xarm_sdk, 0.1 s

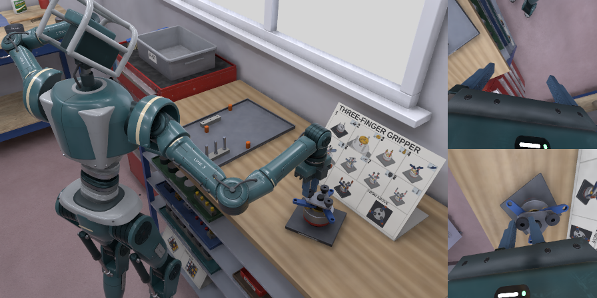R 208 -663 144, 0 -1 -100, 90 -43 0, 27. L 330 249 297, 0 0 -100, -42 91 0, 110. Base. Camera -762 -862 1023, 71 37 -60, 45 -89 -1
right.set_servo_cartesian([207.8, -663.0, 144.1, 180.0, 0.4, 64.3])
right.set_gripper_position(206)
left.set_servo_cartesian([330.2, 248.7, 297.1, -179.9, 0.2, -155.0])
left.set_gripper_position(850)
base.move(0.0, 0.0, 0.0)

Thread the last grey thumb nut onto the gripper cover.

right.set_servo_cartesian([207.8, -661.9, 140.7, 180.1, 0.2, 64.3])
right.set_gripper_position(130)
left.set_servo_cartesian([330.4, 248.5, 297.0, -179.9, 0.2, -155.0])
base.move(0.1, 0.2, 0.0)
